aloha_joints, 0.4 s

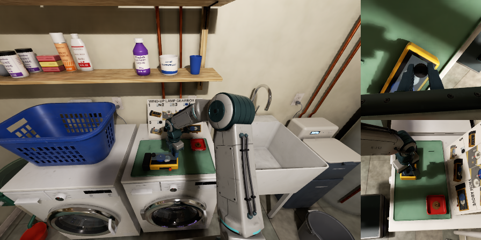R joints 8 36 31 102 -24 48 -89, 554 127 93, 0 0 -100, -84 -54 0, 24. Torso joints 535. Base. Camera 11 142 715, 82 -7 -57, -9 -100 0
[0.147, 0.628, 0.536, 1.789, -0.413, 0.841, -1.559, 0.22, 0.535, 0.000, 0.000, 0.000]

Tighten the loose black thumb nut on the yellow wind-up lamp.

[-0.033, 0.582, 0.292, 1.788, -0.220, 0.804, -0.720, 0.12, 0.535, 0.000, 0.000, 0.000]
